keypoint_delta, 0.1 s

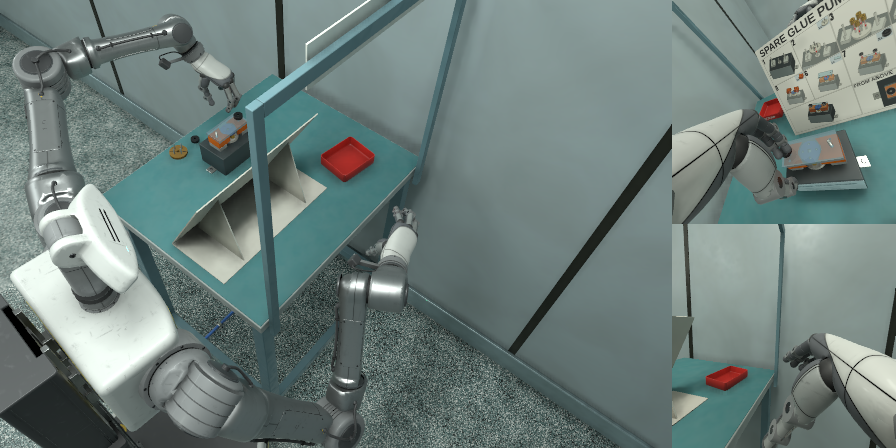R 164 1055 770, -21 70 68, 61 -45 65, 104, tips 9 -10 133, 25 112 135, 7 113 135, -11 113 131. L -280 1057 1204, -1 100 0, -97 -1 25, 36, tips 14 -25 134, 25 -77 135, 7 -77 135, -11 -43 71. Base. Camera 1220, 4 80 60, 100 -5 0

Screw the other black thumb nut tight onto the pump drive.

R500500500501501500501501500t500500500i500500500r500500500 L473508502495501481507500519t500500500m500500500r500500500 B500500500
